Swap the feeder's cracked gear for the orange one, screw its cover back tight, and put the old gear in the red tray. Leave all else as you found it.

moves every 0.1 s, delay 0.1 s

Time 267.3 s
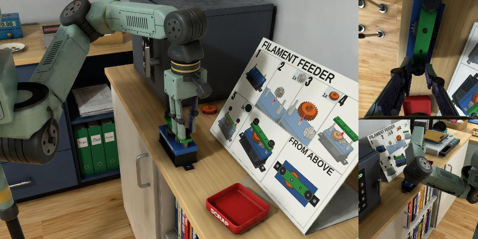C529 R504607432500600500584500554024e435558489

R500500500500500500514
hold
hold
hold
hold
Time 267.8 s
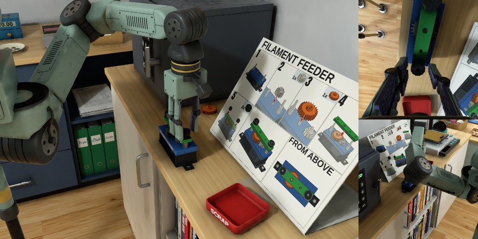C529 R504607432500600501584499554038e435558489

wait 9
Re509515506
Re517529511
Re520534511
Re521534508
Re522535505
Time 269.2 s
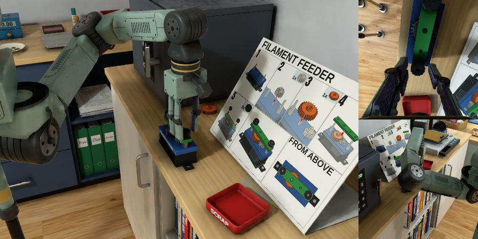C529 R504607432500600500584500554038e441568493

Re522534503
Re518526501
hold
hold
hold
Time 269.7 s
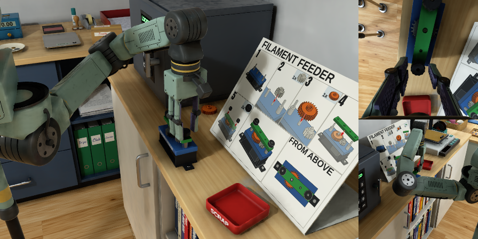C529 R504607432500600500584499554038e450583495

R500500500500504500500
R500500500500513500500
R500500500500520500500
R500500500500523500500
R500500500500523500500
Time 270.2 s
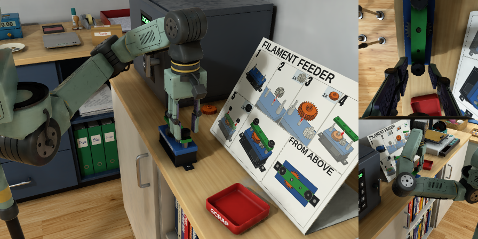C529 R504607432500600500594499535038e451585495

R500500500500523500500
R500500500501523500500
R500500500501523500500
R500500499500523500500
R500500500500523500500
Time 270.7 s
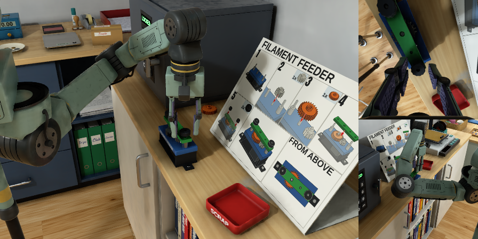C529 R504607432501600501600499492038e454589494

R500500500500523500500
R500500500500523500500
R500500500500520500500
R500500500500510500500
hold
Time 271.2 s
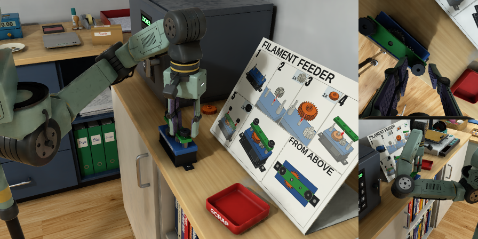C529 R504607432501600500589499454038e454589494

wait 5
R500500500500500500462
hold
hold
hold
hold
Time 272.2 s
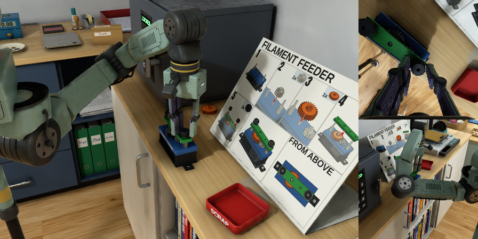C529 R504607432501600500589499454025e454589494

hold
hold
hold
hold
hold
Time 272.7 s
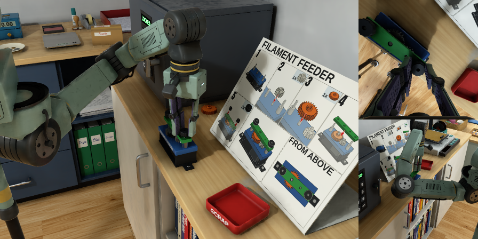C529 R504607432501600500589499454024e454589494

hold
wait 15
R500500500500494500500
R500500500500479500500
R500500500500467500500
R500500500500462500500
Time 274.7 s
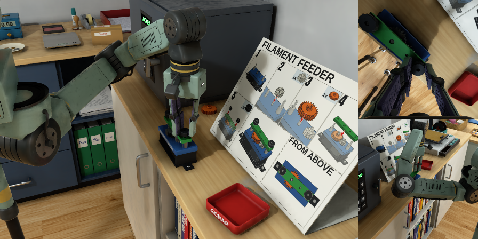C529 R504607432501600500594499467023e453587494

R500500500499461500500
R500500500499461500500
R500500500500460500500
R500500500500461500500
R500500500500461500500
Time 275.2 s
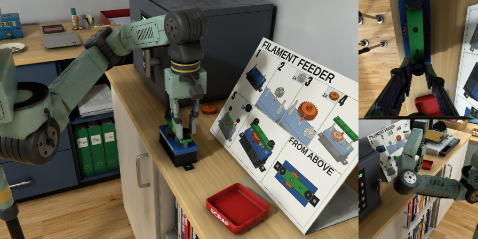C529 R504607432500600501592500538023e447577494

R500500500500461500500
R500500500500461500500
R500500500499461500500
R500500500499461500500
R500500500500462500500
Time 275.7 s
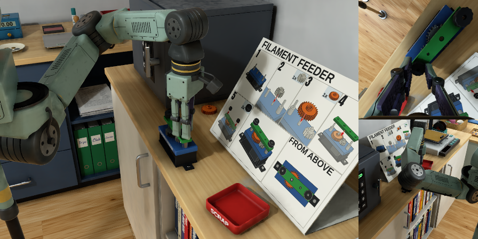C529 R504607432500600500542500591023e440566492

R501500500500461500500
R500500500500462500500
R500500500500462500500
R500500500500500500500
hold
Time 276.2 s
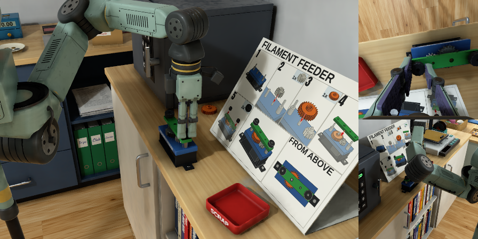C529 R504607432499600500471500596023e434555488

hold
hold
hold
R500500500500500500515
R500500500500500500514
